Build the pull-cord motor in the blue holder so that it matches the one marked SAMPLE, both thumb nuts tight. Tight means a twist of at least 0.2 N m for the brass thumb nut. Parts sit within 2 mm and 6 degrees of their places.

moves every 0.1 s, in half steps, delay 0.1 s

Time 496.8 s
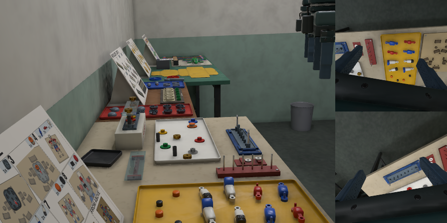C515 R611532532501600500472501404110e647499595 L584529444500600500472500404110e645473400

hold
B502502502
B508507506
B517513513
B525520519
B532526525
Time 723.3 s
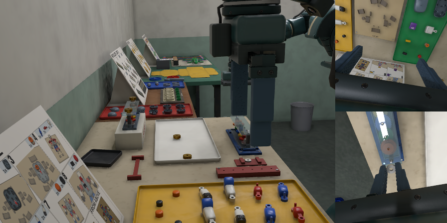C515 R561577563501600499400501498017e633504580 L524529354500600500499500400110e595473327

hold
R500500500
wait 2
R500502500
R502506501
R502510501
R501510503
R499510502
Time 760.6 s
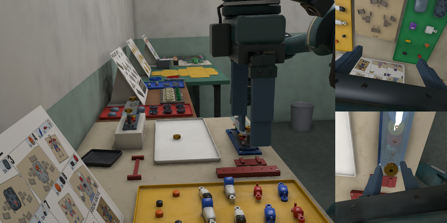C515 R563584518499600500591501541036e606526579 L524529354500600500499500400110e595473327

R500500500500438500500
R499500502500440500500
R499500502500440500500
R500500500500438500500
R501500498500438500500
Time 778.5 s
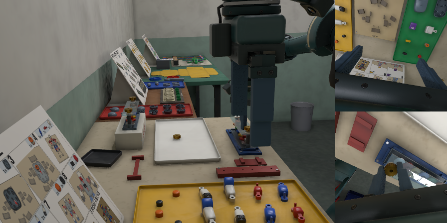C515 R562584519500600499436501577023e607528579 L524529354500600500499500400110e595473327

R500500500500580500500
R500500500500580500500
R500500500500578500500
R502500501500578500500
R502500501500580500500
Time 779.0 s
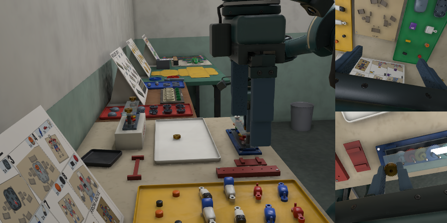C515 R563584519499600499505501600023e607528579 L524529354500600500499500400110e595473327

R500500500500580500500
R500500500500580500500
R500500500500580500500
R500500500500580500500
R500500500500580500500
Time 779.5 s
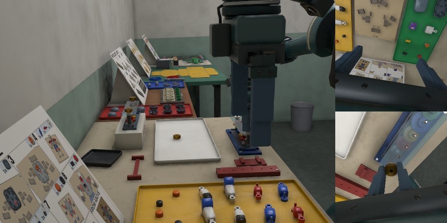C515 R563584518499600500572501570023e607529578 L524529354500600500499500400110e595473327

R500500500500580500500
R500500500500580500500
R500500500500580500500
R500500500500570500500
R500500500500540500500
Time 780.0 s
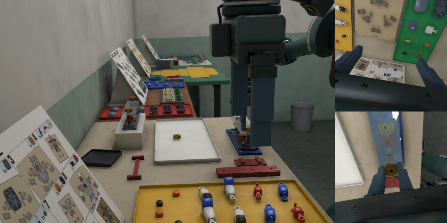C515 R563584517499600501600501503023e607531578 L524529354500600500499500400110e595473327

hold
hold
R500500500500500500515
R500500500500500500513
hold
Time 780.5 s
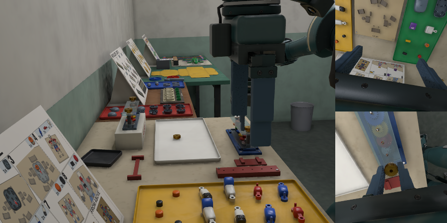C515 R563584517499600501600501492031e607531578 L524529354500600500499500400110e595473327

hold
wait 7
R500500500500492500500
R500500500500470500500
R500500500500448500500
R500500500500438500500
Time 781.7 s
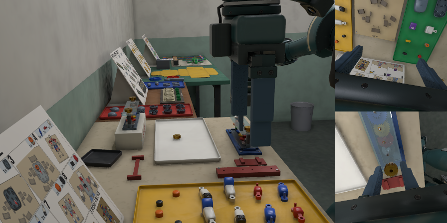C515 R563584517499600501600501502036e607531578 L524529354500600500499500400110e595473327

R500500500500438500500
R498500499500438500500
R499500497500438500500
R501500498500440500500
R500500500500440500500
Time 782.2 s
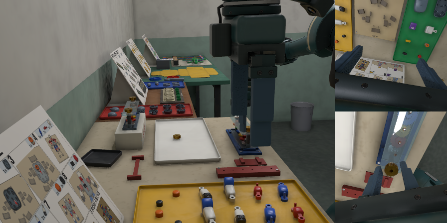C515 R563584518499600501583501556036e607531578 L524529354500600500499500400110e595473327

R500500500500438500500
R500500500500438500500
R500500500500438500500
R500500500499438502500
R500500500499438502500
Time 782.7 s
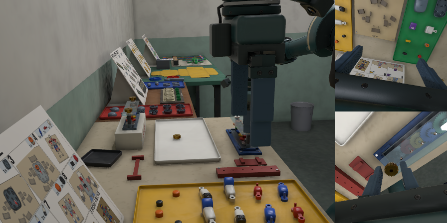C515 R563584518499600500538501592036e607530578 L524529354500600500499500400110e595473327

R502500501500438500500
R500500500500438500500
R500500500500438500500
R500500500500440500500
R500500500500440500500
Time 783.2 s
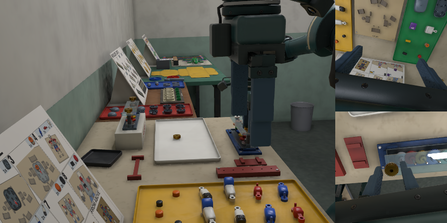C515 R563584519499600499481501598036e607529579 L524529354500600500499500400110e595473327

R497500501500438500500
R497500501500438500500
R500500500500438500500
R501500498500438500500
R501500498500438500500
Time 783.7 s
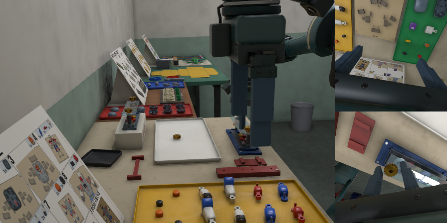C515 R562584519499600498430501572036e607528579 L524529354500600500499500400110e595473327

R500500500500438500500
R502500501500438500500
R502500501500440500500
R500500500500446500500
R500500500500468500500
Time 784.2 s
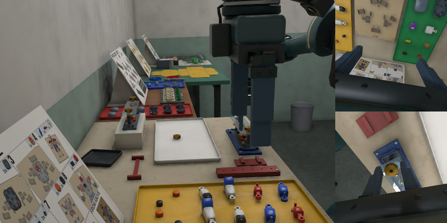C515 R562584519500600498402501522036e607528579 L524529354500600500499500400110e595473327

hold
hold
hold
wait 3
R500500500500500500492
hold
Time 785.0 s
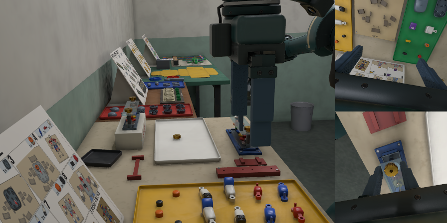C515 R562584519500600498400501508036e607528579 L524529354500600500499500400110e595473327

R500500500500500500492
R500500500500500500492
R500500500500500500492
hold
hold
hold
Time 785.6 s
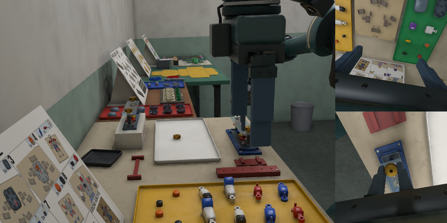C515 R562584519500600498400501508023e607528579 L524529354500600500499500400110e595473327

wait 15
R500500500500510500500
R500500500500540500500
R500500500500568500500
R500500500500578500500
R500500500500580500500
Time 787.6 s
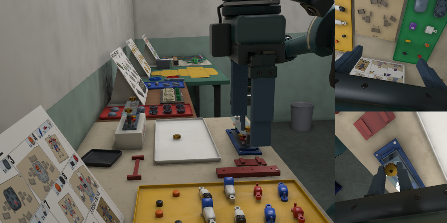C515 R562584519500600498409501542023e607528579 L524529354500600500499500400110e595473327

R500500500500580500500
R500500500500580500500
R500500500500580500500
R500500500500580500500
R500500500500578500500
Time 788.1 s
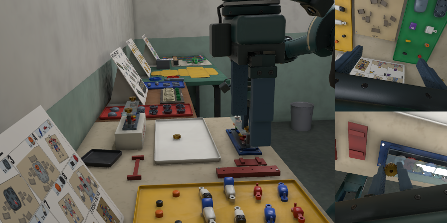C515 R563584519499600499462501592023e607529579 L524529354500600500499500400110e595473327

R500500500500578500500
R500500500500580500500
R500500500500580500500
R500500500500580500500
R500500500500580500500
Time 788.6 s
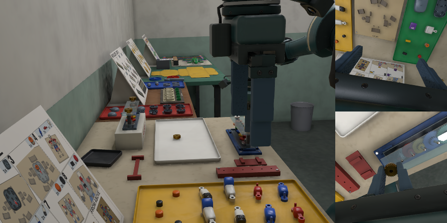C515 R563584518498600500534501594023e607530578 L524529354500600500499500400110e595473327

R500500500500580500500
R500500500500580500500
R500500500500580500500
R500500500498580499500
R500500500498580499500
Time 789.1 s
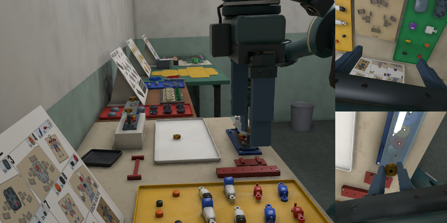C515 R563584518499600501589501545023e607532578 L524529354500600500499500400110e595473327

R500500500500580500500
R500500500500570500500
R500500500500540500500
hold
hold
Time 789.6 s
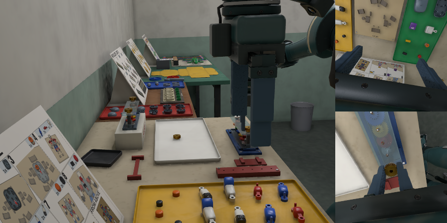C515 R563584517499600501600501492023e608533578 L524529354500600500499500400110e595473327

R500500500500500500515
R500500500500500500513
hold
hold
hold
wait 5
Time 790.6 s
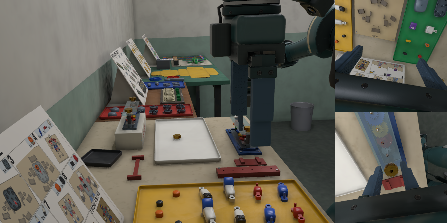C515 R563584517499600501600501492036e608533578 L524529354500600500499500400110e595473327

hold
R500500500500492500500
R500500500500470500500
R500500500500448500500
R500500500500438500500
R500500500500438500500
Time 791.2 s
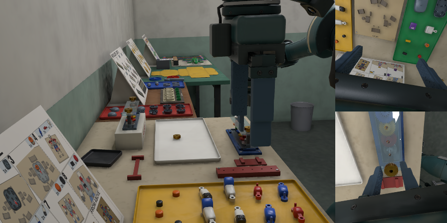C515 R563584517499600501598501519036e608533578 L524529354500600500499500400110e595473327

R500500500500438500500
R500500500500438500500
R500500500500440500500
R500500500500440500500
R500500500500438500500
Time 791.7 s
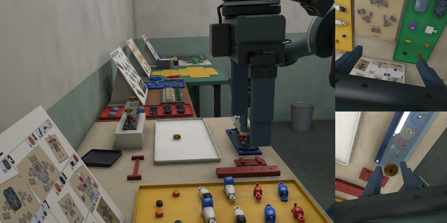C515 R563584518499600500572501569036e607532578 L524529354500600500499500400110e595473327

R500500500500438500500
R500500500500438500500
R500500500500438500500
R500500500499438502500
R500500500499438502500
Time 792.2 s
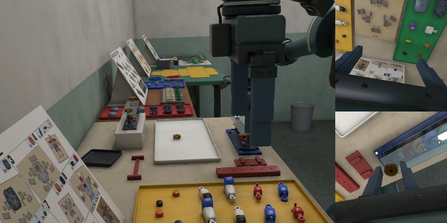C515 R563584518499600500522501598036e607531578 L524529354500600500499500400110e595473327

R502500501500438500500
R500500500500438500500
R500500500500440500500
R500500500502440501500
R500500500502438501500
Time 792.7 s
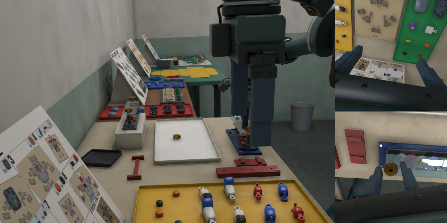C515 R563584519499600499465501594036e608530578 L524529354500600500499500400110e595473327

R498500499500438500500
R500500500500438500500
R500500500500438500500
R501500498500438500500
R500500500500438500500
